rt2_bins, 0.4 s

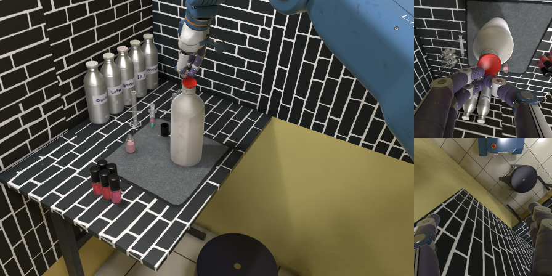R 549 -225 443, 0 0 -100, 0 100 0, 126, tips 0 -75 146, 12 74 147, -12 74 147. L 760 358 285, 29 6 -96, -70 70 -16, 0, tips 0 9 145, 12 -6 146, -12 -4 147. Camera -39 563 703, 75 -26 -61, -28 -96 7

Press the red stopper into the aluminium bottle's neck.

0 128 128 128 128 128 128 0 128 128 128 128 128 128 128 128 128 130 128 129 127 130 128 255 128 128 128 128 128 128 128 128 128
